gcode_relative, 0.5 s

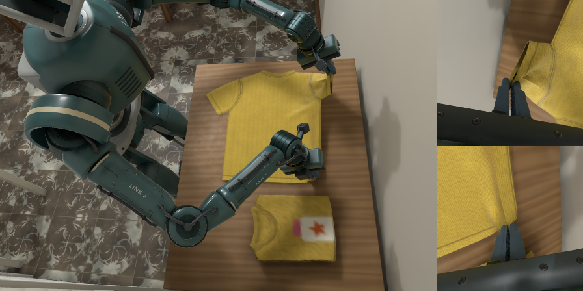R 591 -171 49, 41 -1 -91, 91 0 41, 3. L 650 141 126, 50 0 -86, -86 1 -50, 5. Base. Camera 476 -500 921, -18 43 -89, 98 8 -16

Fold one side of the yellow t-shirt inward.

T1 G91 G1 X-9.1 Y0.6 Z1.5 A0.4 B-0.9 C-0.5 S3.0
T2 G91 G1 X-31.4 Y12.2 Z-2.2 A0.1 B-1.6 C0.0 S6.8
